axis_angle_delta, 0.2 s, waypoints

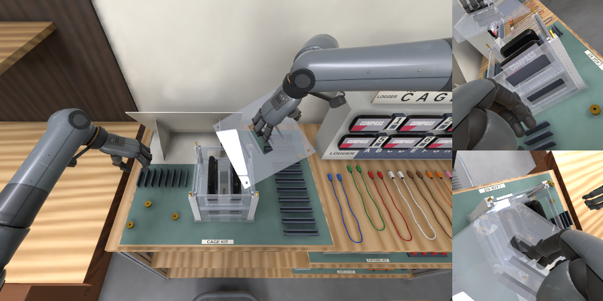R 551 -162 347, 37 -31 -87, -27 86 -43, 90, tips 17 -3 123, 29 104 124, 6 103 125, -18 103 121. L 504 286 211, -1 0 -100, -17 99 0, 33, tips 17 -22 124, 26 -71 124, 6 -71 124, -15 -71 121. Base. Head -1 52. Camera 126 -1 773, 62 -1 -78, -1 -100 0

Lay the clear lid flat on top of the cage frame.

right position: -1.6 3.2 -2.9; rotation: 0.61 0.56 -0.56 12.4; gripper: 7.5; thumb: 0.2 3.7 -0.1; index: -0.1 -1.9 0.4; middle: 0.0 -1.2 0.1; ring: 0.0 -0.7 0.1
left position: 0.0 0.0 0.0; thumb: 0.0 0.0 0.0; index: 0.0 0.1 0.0; middle: 0.0 0.0 0.0; ring: 0.0 0.0 0.0
base: 0.0 0.0 0.0
